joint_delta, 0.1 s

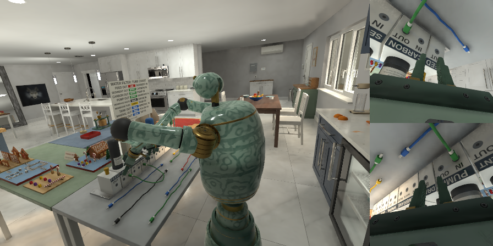R joints 113 6 -125 87 -126 81 -88, 578 -73 129, 44 -24 -87, 49 87 1, 24. L joints 118 27 -130 103 -135 71 -85, 578 189 134, 50 18 -85, -44 89 -7, 24. Torso joints 309. Base. Camera -157 841 654, 42 -86 -27, -90 -42 -8

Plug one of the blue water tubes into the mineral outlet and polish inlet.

R500495495488512543547500 L500506495508483540564500 B500500500
